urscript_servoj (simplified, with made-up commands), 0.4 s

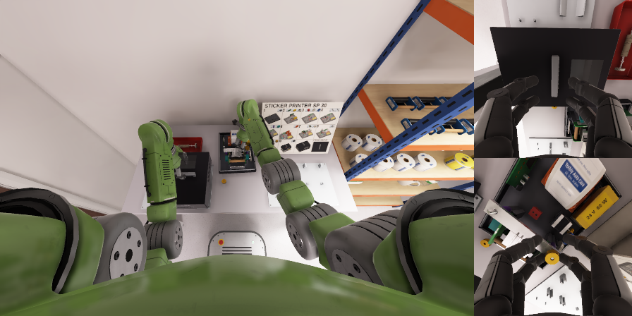R joints -17 20 41 34 141 117 -158, 589 -43 114, 0 0 -100, 72 -69 0, 31, tips 18 -24 147, 18 24 147, -18 16 148, -18 -20 149. L joints 10 -37 79 72 118 151 -72, 409 253 187, 0 0 -100, 100 0 0, 46, tips 18 31 147, 18 -31 147, -18 -31 146, -18 31 147. Torso joints 848. Base. Head 0 60. Camera 100 1 827, 50 0 -87, 0 -100 0
right: servoj([-0.2952, 0.3548, 0.7076, 0.5962, 2.4585, 2.0347, -2.7657])
right: rq_move(192)
right: set_thumb([0.018, -0.024, 0.147])
right: set_index([0.018, 0.024, 0.147])
right: set_middle([-0.018, 0.016, 0.148])
right: set_ring([-0.018, -0.020, 0.149])
left: servoj([0.1663, -0.6526, 1.3805, 1.2622, 2.0538, 2.6286, -1.2498])
left: rq_move(162)
left: set_thumb([0.018, 0.031, 0.147])
left: set_index([0.018, -0.031, 0.147])
left: set_middle([-0.018, -0.031, 0.146])
left: set_ring([-0.018, 0.031, 0.147])
set_torso([0.848])
set_base([0.000, 0.000, 0.0000])
set_head([0.0016, 1.0478])

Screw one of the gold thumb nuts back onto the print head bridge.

right: servoj([-0.2847, 0.3696, 0.6706, 0.6252, 2.4583, 2.0459, -2.5111])
right: rq_move(191)
right: set_thumb([0.018, -0.023, 0.147])
right: set_middle([-0.018, 0.003, 0.143])
right: set_ring([-0.018, -0.010, 0.146])
left: rq_move(161)
left: set_thumb([0.018, 0.030, 0.147])
left: set_index([0.018, -0.031, 0.146])
left: set_middle([-0.018, -0.032, 0.146])
left: set_ring([-0.018, 0.032, 0.147])
set_base([0.000, 0.000, 0.0001])
